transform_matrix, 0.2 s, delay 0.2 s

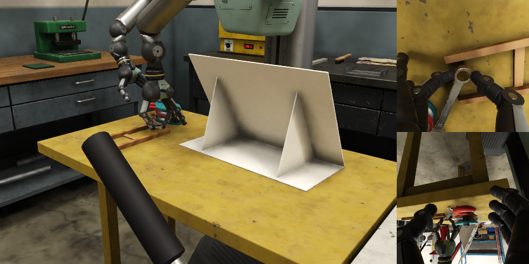R 378 -299 905, -11 67 -73, -99 -16 1, 79, tips 0 -49 145, 23 47 147, 0 48 146, -23 48 146. L 428 28 888, -1 6 -100, 100 7 -1, 21, tips 0 20 144, 23 -84 143, 0 -18 146, -23 -84 143. Base. Camera 864 1139 1263, -44 -84 -32, -89 46 0
right matrix: 0.111 -0.988 -0.111 0.378 -0.722 -0.157 0.673 -0.299 -0.682 0.005 -0.731 0.905; gripper: 0.079; thumb: 0.000 -0.049 0.145; index: 0.023 0.047 0.147; middle: 0.000 0.048 0.146; ring: -0.023 0.048 0.146
left matrix: -0.067 0.998 -0.010 0.428 0.996 0.067 0.062 0.028 0.063 -0.006 -0.998 0.888; gripper: 0.021; thumb: 0.000 0.020 0.144; index: 0.023 -0.084 0.143; middle: 0.000 -0.018 0.146; ring: -0.023 -0.084 0.143
base: 0.000 0.000 0.000

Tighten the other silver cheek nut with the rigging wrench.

right matrix: 0.111 -0.988 -0.111 0.378 -0.723 -0.157 0.673 -0.299 -0.682 0.005 -0.731 0.905; gripper: 0.080; index: 0.023 0.048 0.147
left matrix: -0.067 0.998 -0.008 0.430 0.995 0.068 0.073 0.028 0.073 -0.003 -0.997 0.891; gripper: 0.006; thumb: 0.000 0.009 0.140; index: 0.023 -0.082 0.144; middle: 0.000 -0.001 0.140; ring: -0.023 -0.089 0.140
